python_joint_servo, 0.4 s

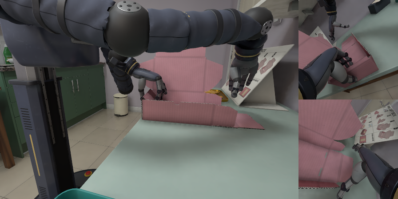R joints 71 1 -55 45 -106 74 137, 657 35 890, -2 -7 -100, 24 97 -7, 96, tips 15 -36 106, 21 130 107, 4 130 108, -13 131 105, -31 125 83. L joints 14 15 -60 135 -26 -101 53, 393 34 854, 27 1 -96, -96 -2 -27, 35, tips 17 -1 125, 26 -51 121, 5 -52 126, -10 -48 117, -28 -83 109. Torso joints 655. Base. Camera 496 -507 1011, -22 94 -27, 97 24 1
right.servo_j([1.239, 0.026, -0.956, 0.782, -1.851, 1.292, 2.385])
right.gripper.move(0.096)
right.move_thumb(0.015, -0.036, 0.106)
right.move_index(0.021, 0.130, 0.107)
right.move_middle(0.004, 0.130, 0.108)
right.move_ring(-0.013, 0.131, 0.105)
right.move_little(-0.031, 0.125, 0.083)
left.servo_j([0.251, 0.264, -1.040, 2.350, -0.461, -1.768, 0.917])
left.gripper.move(0.035)
left.move_thumb(0.017, -0.001, 0.125)
left.move_index(0.026, -0.051, 0.121)
left.move_middle(0.005, -0.052, 0.126)
left.move_ring(-0.010, -0.048, 0.117)
left.move_little(-0.028, -0.083, 0.109)
torso.move(0.655)
base.move(0.000, 0.000, 0.000)

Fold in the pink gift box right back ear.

right.servo_j([1.294, -0.089, -1.041, 0.578, -1.801, 1.261, 2.287])
right.move_index(0.021, 0.129, 0.107)
left.servo_j([0.249, 0.267, -1.042, 2.348, -0.464, -1.763, 0.920])
left.gripper.move(0.020)
left.move_thumb(0.016, -0.020, 0.125)
left.move_index(0.022, -0.042, 0.117)
left.move_middle(0.005, -0.049, 0.124)
left.move_ring(-0.010, -0.044, 0.114)
left.move_little(-0.028, -0.082, 0.109)
